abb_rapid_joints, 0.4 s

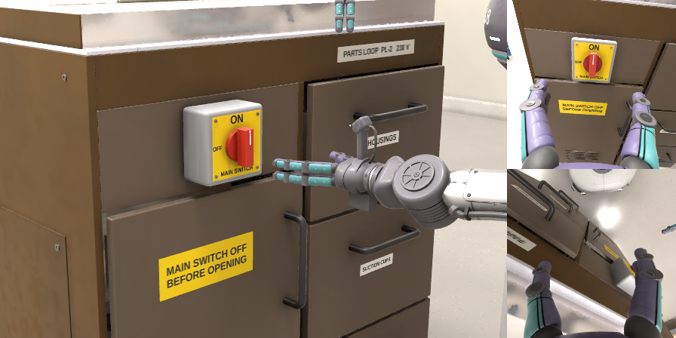R joints 155 9 32 101 -23 -63 -53, 313 -89 867, 0 0 -100, 0 100 0, 83, tips 0 -50 96, 8 49 97, -8 49 97. L joints 6 54 145 111 3 -11 -46, 364 134 715, 71 -70 0, -70 -71 0, 83, tips 0 50 96, 8 -49 97, -8 -49 97. Torso joints 130. Camera 403 1077 951, 3 -97 -25, -100 -3 0
T_ROB_R: MoveAbsJ [154.7,9.0,32.0,101.2,-22.9,-62.9,-52.5], vmax, fine, tool0;
T_ROB_R: g_MoveTo 83.2;
T_ROB_R: Set_thumb [0.0,-49.8,96.1];
T_ROB_R: Set_index [7.6,49.0,96.9];
T_ROB_R: Set_middle [-7.6,49.0,96.9];
T_ROB_L: MoveAbsJ [6.3,54.5,145.5,110.9,3.2,-10.8,-46.5], vmax, fine, tool0;
T_ROB_L: g_MoveTo 83.2;
T_ROB_L: Set_thumb [0.0,50.2,96.1];
T_ROB_L: Set_index [7.6,-49.0,96.8];
T_ROB_L: Set_middle [-7.6,-48.8,96.8];
Set_torso [129.9];

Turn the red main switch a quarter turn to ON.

T_ROB_L: MoveAbsJ [5.5,55.0,146.1,111.1,3.4,-11.3,-46.5], vmax, fine, tool0;
T_ROB_L: Set_thumb [0.0,50.3,96.2];
T_ROB_L: Set_index [7.6,-49.2,97.0];
T_ROB_L: Set_middle [-7.6,-49.0,97.0];
